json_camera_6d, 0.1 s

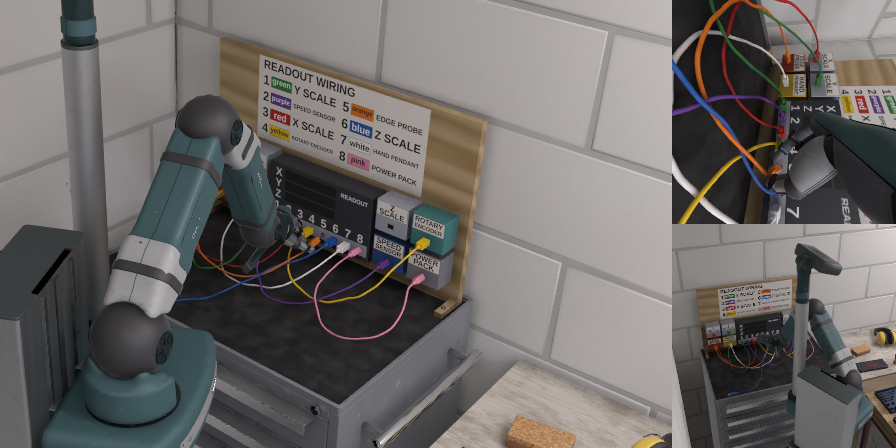R -63 33 2099, 59 44 68, -31 -65 69, 10, tips 15 22 124, 21 55 125, 5 40 64. Base. Camera 1118, 6 -87 -48
{"arm": {"position": [-0.063, 0.033, 2.099], "rotation": [-0.744, 0.621, 0.246, -0.313, -0.650, 0.692], "gripper": 0.010, "thumb": [0.015, 0.022, 0.124], "index": [0.021, 0.055, 0.125], "middle": [0.005, 0.040, 0.064]}, "base": [0.000, 0.000, 0.000]}

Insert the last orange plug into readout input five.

{"arm": {"position": [-0.062, 0.035, 2.099], "rotation": [-0.761, 0.585, 0.280, -0.288, -0.692, 0.662], "gripper": 0.010, "thumb": [0.015, 0.022, 0.124], "index": [0.022, 0.055, 0.125], "middle": [0.005, 0.040, 0.064]}, "base": [0.000, 0.000, 0.000]}
